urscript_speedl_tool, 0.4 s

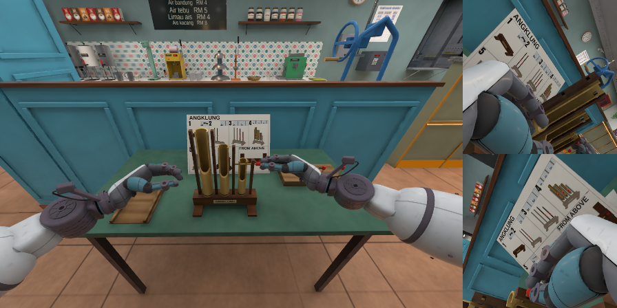R 120 324 428, -100 -1 2, 2 18 98, 0, tips 21 51 153, 34 64 155, 9 64 154. L -175 320 355, 100 1 1, 1 0 -100, 20, tips 21 -38 153, 30 -78 154, 5 -78 155. Base. Head 0 33. Camera 522, 0 55 84, 100 0 0

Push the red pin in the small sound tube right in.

speedl(in_tool([0.002, -0.003, 0.011, 0.00, 0.00, 0.00]), a=5) # right
rq_move(255) # right
set_thumb([0.000, -0.004, 0.001]) # right
set_index([0.000, 0.000, 0.000]) # right
set_middle([0.000, 0.000, 0.000]) # right
speedl(in_tool([0.000, 0.000, 0.000, 0.00, 0.00, 0.00]), a=5) # left
rq_move(212) # left
set_thumb([0.000, 0.000, 0.000]) # left
set_index([0.000, 0.000, 0.000]) # left
set_middle([0.000, 0.000, 0.000]) # left
set_base([0.000, 0.000, 0.000])
set_head([0.00, 0.00])
